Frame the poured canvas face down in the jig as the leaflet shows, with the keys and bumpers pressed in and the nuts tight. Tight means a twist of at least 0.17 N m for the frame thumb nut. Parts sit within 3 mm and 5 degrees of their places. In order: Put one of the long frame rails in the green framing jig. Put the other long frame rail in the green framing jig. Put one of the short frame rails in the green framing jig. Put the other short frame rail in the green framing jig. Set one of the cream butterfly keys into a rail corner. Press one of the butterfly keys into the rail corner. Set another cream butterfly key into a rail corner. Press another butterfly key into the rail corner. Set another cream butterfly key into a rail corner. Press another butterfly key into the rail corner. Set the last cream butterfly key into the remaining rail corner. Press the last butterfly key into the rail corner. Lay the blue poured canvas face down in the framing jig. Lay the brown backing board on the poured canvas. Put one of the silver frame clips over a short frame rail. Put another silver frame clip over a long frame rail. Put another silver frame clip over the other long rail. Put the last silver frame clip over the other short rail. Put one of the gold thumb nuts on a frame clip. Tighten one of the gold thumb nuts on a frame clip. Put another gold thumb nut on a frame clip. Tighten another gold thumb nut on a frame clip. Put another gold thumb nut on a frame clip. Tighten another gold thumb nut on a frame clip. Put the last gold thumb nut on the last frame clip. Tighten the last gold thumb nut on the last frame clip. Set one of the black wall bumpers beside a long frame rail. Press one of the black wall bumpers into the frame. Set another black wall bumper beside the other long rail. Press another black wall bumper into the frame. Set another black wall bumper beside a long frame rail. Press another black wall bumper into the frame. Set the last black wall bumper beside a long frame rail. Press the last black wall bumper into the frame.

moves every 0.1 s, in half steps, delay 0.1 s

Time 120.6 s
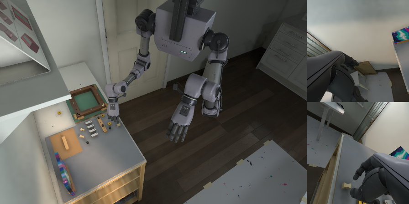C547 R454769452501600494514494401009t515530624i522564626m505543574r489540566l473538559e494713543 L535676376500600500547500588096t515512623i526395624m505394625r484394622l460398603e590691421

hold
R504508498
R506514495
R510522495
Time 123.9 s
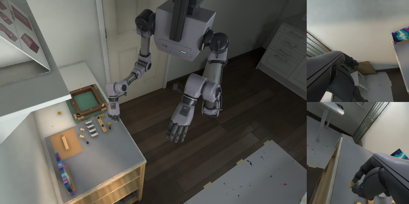C547 R455764450501600494515494401000t514538624i521554626m505544563r488541557l472539552e496713541 L535676376500600500547500588096t515512623i526395624m505394625r484394622l460398603e590691421

Rm500501499r500502499l500501499
hold
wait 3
R500500498
hold
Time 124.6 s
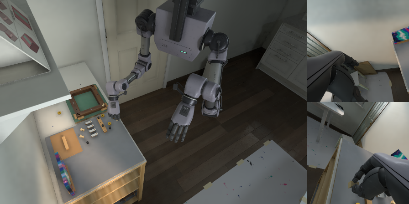C547 R455762450501600494515494401000t514538624i521554626m505545562r488543555l472540551e496713542 L535676376500600500547500588096t515512623i526395624m505394625r484394622l460398603e590691421

hold
hold
R484496504500506500500
R463494508500512500500
R435494515500518500500
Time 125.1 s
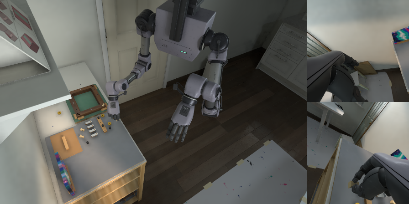C547 R454762450501600494513494401000t514538624i521554626m505545562r488543555l472540551e495713542 L535676376500600500547500588096t515512623i526395624m505394625r484394622l460398603e590691421

R413496519500526502500
R404498522500530502500
R402500522500532500500
R400502520500532500500
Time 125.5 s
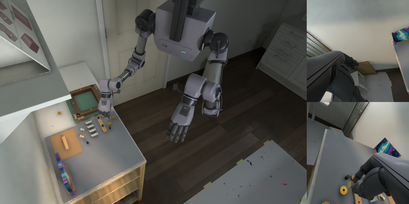C547 R437761454500600494495494400000t514538624i521554626m505545562r488543555l472540551e481711547 L535676376500600500547500588096t515512623i526395624m505394625r484394622l460398603e590691421

R397502518500530502500
R396500521500530502500
R398498524500532502500
R398502524500532502500
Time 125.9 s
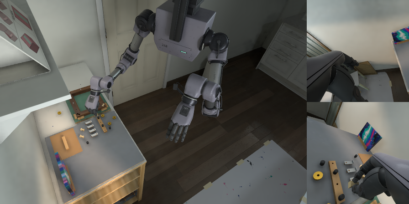C547 R415761458499600495472494404000t514538624i521554626m505545562r488543555l472540551e467707550 L535676376500600500547500588096t515512623i526395624m505394625r484394622l460398603e590691421

R398508524500532502500
R404520522500530502500
R411532519500526502500
R437534512500518502500
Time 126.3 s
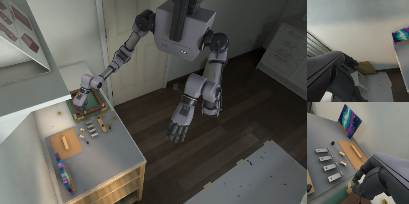C547 R395762463498600495453494412000t514538624i521554626m505545562r488543555l472540551e457703548 L535676376500600500547500588096t515512623i526395624m505394625r484394622l460398603e590691421

R462528506500512502500
R486518503
hold
hold
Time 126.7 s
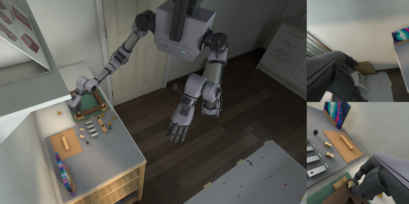C547 R383769465497600495443494418000t514538624i521554626m505545562r488543555l472540551e454703543 L535676376500600500547500588096t515512623i526395624m505394625r484394622l460398603e590691422

R500500498
hold
R502502498500504502500
R504504500498506502500
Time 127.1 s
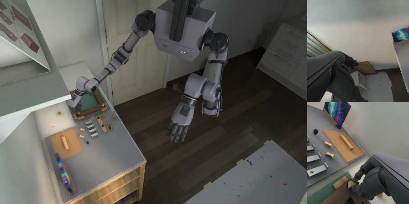C547 R383769465496600495443494418000t514538624i521554626m505545562r488543555l472540551e454703543 L535676376500600500547500588096t515512623i526395624m505394625r484394622l460398603e590691421

R502504500
R500504500
R500504498
R502504500
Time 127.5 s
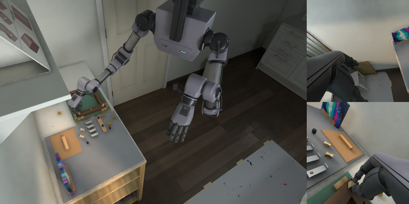C547 R383770465495600495441493420000t514538624i521554626m505545562r488543555l472540551e456704543 L535676376500600500547500588096t515512623i526395624m505394625r484394622l460398603e590691421

hold
R500502502
hold
R498502500
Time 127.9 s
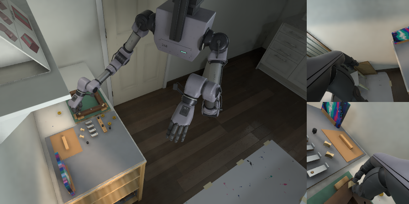C547 R383770465495600495441493420000t514538624i521554626m505545562r488543555l472540551e456704542 L535676376500600500547500588096t515512623i526395624m505394625r484394622l460398603e590691421

hold
R500500498
hold
R500500496
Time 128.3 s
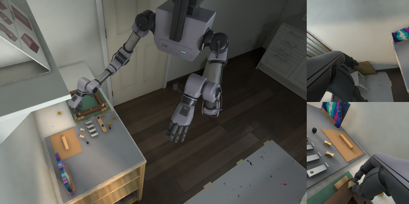C547 R383771465495600495441493420000t514538624i521554626m505545562r488543555l472540551e456704542 L535676376500600500547500588096t515512623i526395624m505394625r484394622l460398603e590691421

R502500498
hold
hold
R498502500t505511496i499488495
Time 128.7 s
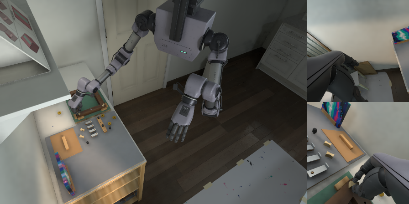C547 R384771465495600495441493420000t514538624i521554626m505545562r488543555l472540551e456704542 L535676376500600500547500588096t515512623i526395624m505394625r484394622l460398603e590691421

hold
hold
hold
Rt502506499i500494498
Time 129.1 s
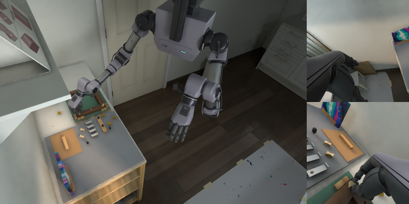C547 R383771465495600495441493420000t515537624i521554626m505545562r488543555l472540551e456704542 L535676376500600500547500588096t515512623i526395624m505394625r484394622l460398603e590691421

Rt500501500i500501500
Rt500499500
hold
R500500500t501499500i500501500
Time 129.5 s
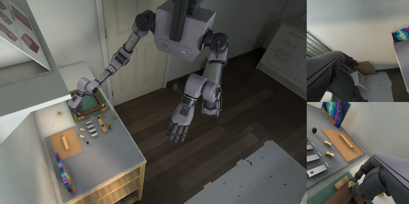C547 R383771465495600495441493420000t514536624i521555626m505545562r488543555l472540551e456704542 L535676376500600500547500588096t515512623i526395624m505394625r484394622l460398603e590691421

Rt501499500
Rt501495500i501505500m500500501
Rt501493500i501507500m500499505r500498504l500499504
Rm500499506r500497506l501497505
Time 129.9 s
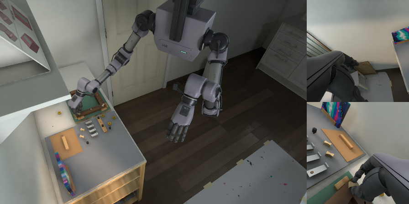C547 R383771465495600495441493420004t515533624i521559626m505545563r488543556l472540551e456704542 L535676376500600500547500588096t515512623i526395624m505394625r484394622l460398603e590691421

Rt500497500i500503500m500500506r500498507l501498506
Rm500500506r500499506l500499505
Rt500499500m500499505
R500496500m500499504r500500502l500500502
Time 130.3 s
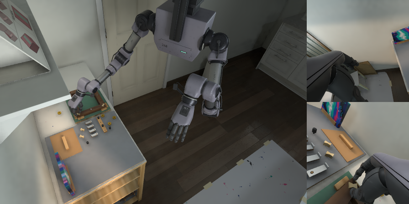C547 R383771465495600495441493420009t515529624i522563626m505544571r489540564l473537558e456704542 L535676376500600500547500588096t515512623i526395624m505394625r484394622l460398603e590691421

R500488500r500500501
R500484502t499500500
R503488506t500502500
R505492512
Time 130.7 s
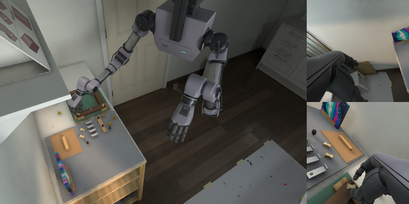C547 R383768465495600494441493420010t515529624i522563626m505543574r489540566l473537559e455703543 L535676376500600500547500588096t515512623i526395624m505394625r484394622l460398603e590691421

R506496518
R506500516
R505506510
R502512504
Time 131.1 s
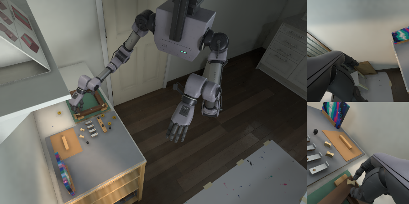C547 R384768468495600495441493420008t515530624i522563626m505543574r489540566l473537559e456703547 L535676376500600500547500588096t515512623i526395624m505394625r484394622l460398603e590691421

R502514502
R502516500
R502518502
R500514502
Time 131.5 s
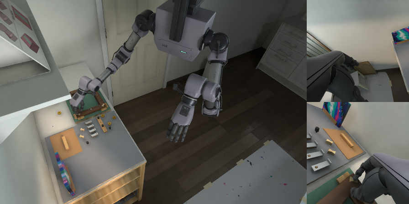C547 R385771468495600494441493420007t515530624i522562626m505543574r489540566l473537559e456703547 L535676376500600500547500588096t515512623i526395624m505394625r484394622l460398603e590691421

Ri500501500
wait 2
R502506502t499499501
R502498500
R503480494t499499501
